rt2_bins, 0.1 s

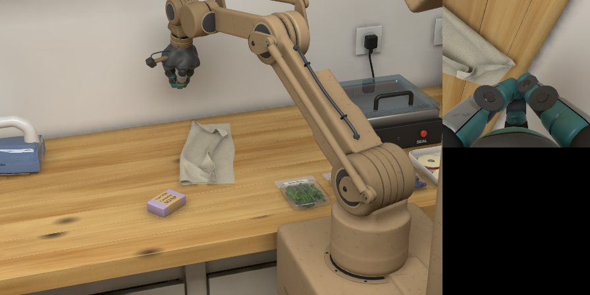R 252 -750 158, 6 -19 -98, -9 -98 19, 0, tips 0 -6 116, 11 6 121, -11 6 121. Camera 590 1119 885, -21 -87 -44, -97 25 -4

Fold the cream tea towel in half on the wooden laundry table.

0 129 123 119 128 125 118 255 128 128 128 128 128 128 128 128 128
